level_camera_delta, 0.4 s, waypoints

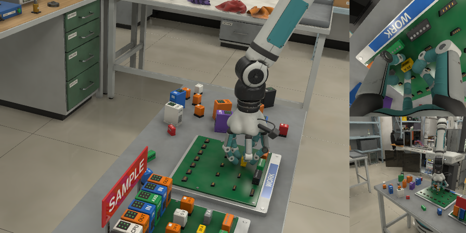R 244 656 1059, 7 100 -4, -94 8 34, 31, tips 0 -23 147, 26 -8 109, 14 20 147, -14 19 147, -25 -8 108. Base. Camera 685, 4 46 89, 100 -8 0

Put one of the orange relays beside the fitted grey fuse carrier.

R501473510500500500501t500500500i500500500m500500500r500500500l500500501 B500500500
